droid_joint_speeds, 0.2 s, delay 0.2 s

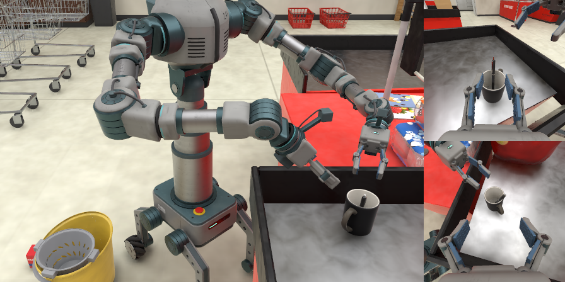R joints 79 42 -73 86 -83 53 153, 641 -122 902, 33 63 -70, 89 -46 0, 96. L joints 61 29 -60 69 -63 37 -65, 677 36 850, 39 -86 -32, -91 -41 0, 45. Torso joints 281. Base. Camera 1006 -794 1405, -64 58 -50, 67 74 -1

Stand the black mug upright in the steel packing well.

[0.00, 0.00, 0.00, -0.01, 0.00, 0.00, 0.00, 0.00, 0.00, 0.12, 0.03, 0.11, 0.02, 0.04, 0.04, 0.54, 0.000, 0.000, 0.000, 0.00]
